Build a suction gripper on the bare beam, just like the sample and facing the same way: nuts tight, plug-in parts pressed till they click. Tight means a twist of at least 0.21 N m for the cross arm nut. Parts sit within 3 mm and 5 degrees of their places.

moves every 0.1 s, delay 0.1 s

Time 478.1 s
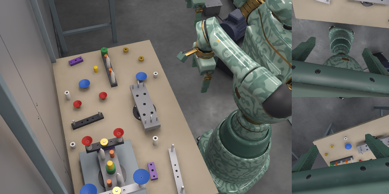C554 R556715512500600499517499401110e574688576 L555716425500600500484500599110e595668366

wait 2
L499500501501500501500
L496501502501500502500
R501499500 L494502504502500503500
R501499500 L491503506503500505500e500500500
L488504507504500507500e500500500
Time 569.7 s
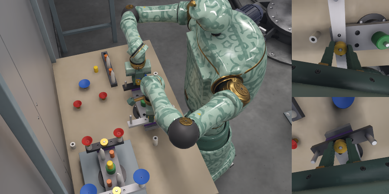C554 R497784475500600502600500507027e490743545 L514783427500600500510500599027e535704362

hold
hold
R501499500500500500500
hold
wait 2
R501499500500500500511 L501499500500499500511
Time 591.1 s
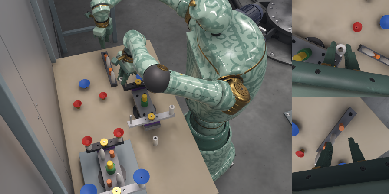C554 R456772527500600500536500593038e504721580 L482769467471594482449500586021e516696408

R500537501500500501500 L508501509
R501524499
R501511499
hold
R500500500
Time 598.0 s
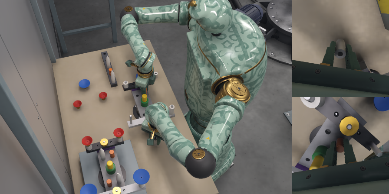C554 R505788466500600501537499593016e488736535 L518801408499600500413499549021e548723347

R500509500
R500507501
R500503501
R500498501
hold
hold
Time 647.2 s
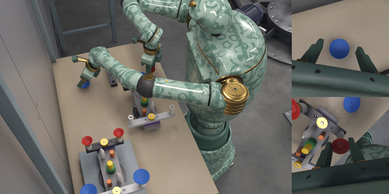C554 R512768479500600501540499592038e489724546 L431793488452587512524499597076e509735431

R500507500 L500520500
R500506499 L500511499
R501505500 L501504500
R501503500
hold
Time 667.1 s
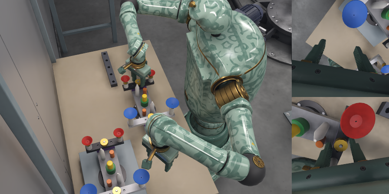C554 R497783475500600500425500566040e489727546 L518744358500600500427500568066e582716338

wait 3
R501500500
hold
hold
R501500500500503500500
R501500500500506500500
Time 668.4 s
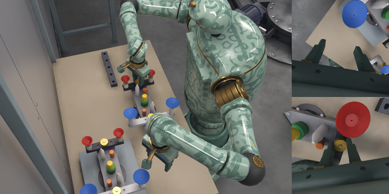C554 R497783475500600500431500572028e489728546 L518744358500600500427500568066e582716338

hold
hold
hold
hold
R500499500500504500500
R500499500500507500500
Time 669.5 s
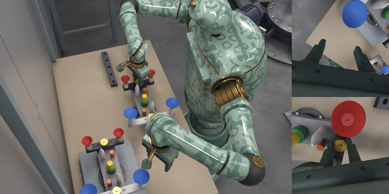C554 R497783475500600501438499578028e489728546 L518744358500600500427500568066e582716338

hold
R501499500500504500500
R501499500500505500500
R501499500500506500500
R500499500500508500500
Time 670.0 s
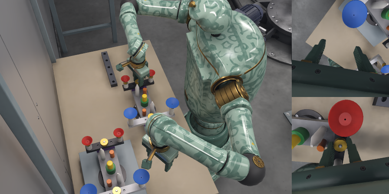C554 R497783475500600501442499581028e489728546 L518744358500600500427500568066e582716338

R500500500500509500500
R500500500499509500500
R501499500499508500500
R501499500500508500500
R500499500500508500500
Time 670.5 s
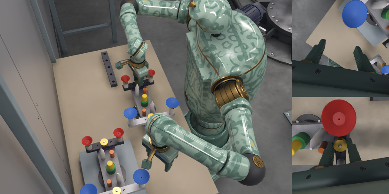C554 R497783475500600500453500588029e489730546 L518744358500600500427500568066e582716338

R500499500500508500500
hold
hold
R501500500500501500510
R501500500500501500509
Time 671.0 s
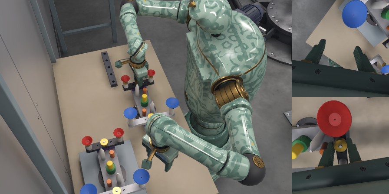C554 R497783475500600500460499592032e489730546 L518744358500600500427500568066e582716338

R501497501
R500487501
R500475501
R500462505
R501456513
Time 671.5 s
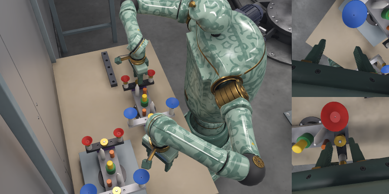C554 R497775475500600500461500592038e489727546 L518744358500600500427500568066e582716338

R503466531
R504482547
R504493556
R504498558
R505502558501500500500
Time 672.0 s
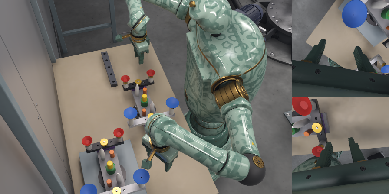C554 R499763496500600499461501592038e495718565 L518744358500600500427500568066e582716338

R505505557
R505510554
R505513547
R504512535
R502508523
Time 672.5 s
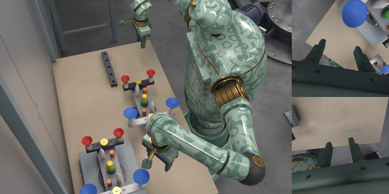C554 R501767524500600499461501592038e515722592 L518744358500600500427500568066e582716338

R501505512
hold
hold
hold
hold
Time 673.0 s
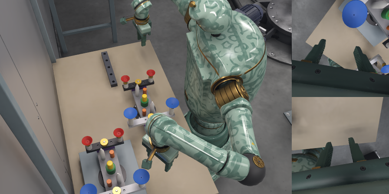C554 R502769528500600499461501592038e521724597 L518744358500600500427500568066e582716338

hold
hold
hold
hold
hold
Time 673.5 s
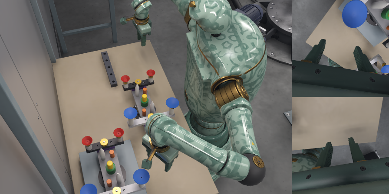C554 R502769528500600499461501592038e521724597 L518744358500600500427500568066e582716338

hold
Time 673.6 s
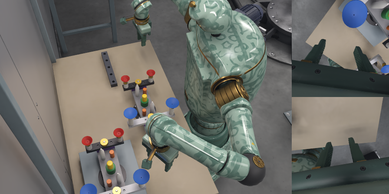C554 R502769528500600499461501592038e521724597 L518744358500600500427500568066e582716338

hold
hold
hold
hold
hold
hold
R501499500500501500500
hold
hold
R500500500
done
